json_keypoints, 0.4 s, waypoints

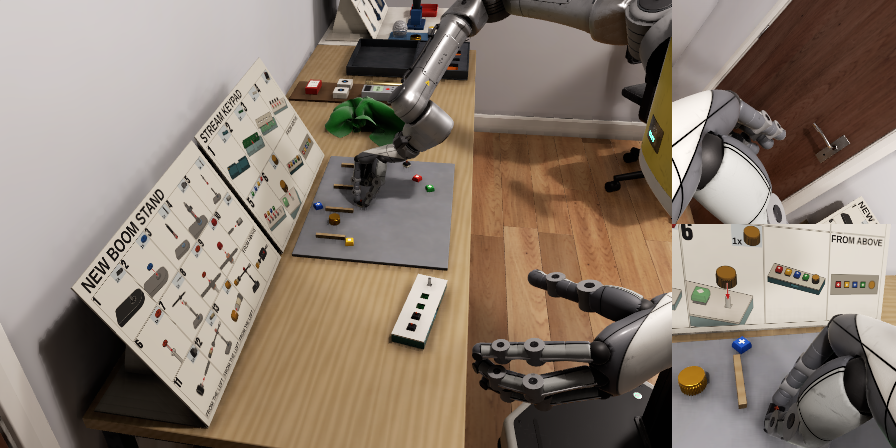R 624 -284 27, 26 33 -91, 79 -62 0, 1, tips 16 37 135, 17 61 136, 7 47 74, -11 45 66. L 439 466 388, 84 -51 -20, -50 -86 10, 104, tips 9 10 133, 25 -112 135, 6 -113 135, -11 -113 131. Base. Camera 558 898 794, 9 -81 -58, -100 -8 -3
{"right": {"points": [593.2, -323.4, 136.0, 615.8, -277.2, 27.1, 632.4, -290.2, 27.0], "thumb": [16.3, 37.1, 134.8], "index": [17.3, 61.5, 136.2], "middle": [7.0, 47.5, 73.9], "ring": [-10.7, 44.5, 65.8]}, "left": {"points": [338.3, 526.7, 411.5, 408.1, 412.5, 394.0, 469.7, 519.0, 381.4], "thumb": [8.8, 9.9, 133.1], "index": [24.9, -112.4, 134.9], "middle": [6.5, -112.6, 135.3], "ring": [-11.4, -113.2, 131.3]}, "base": [0.0, 0.0, 0.000]}

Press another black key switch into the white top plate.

{"right": {"points": [593.1, -323.1, 160.6, 616.0, -277.1, 51.7, 632.1, -289.8, 51.7], "thumb": [17.1, 43.2, 132.7], "index": [18.1, 56.1, 133.7], "middle": [7.0, 47.4, 73.7], "ring": [-10.6, 44.6, 65.7]}, "left": {"points": [338.3, 526.7, 411.6, 408.1, 412.5, 394.1, 469.6, 519.0, 381.5]}, "base": [-0.1, 0.1, 0.000]}
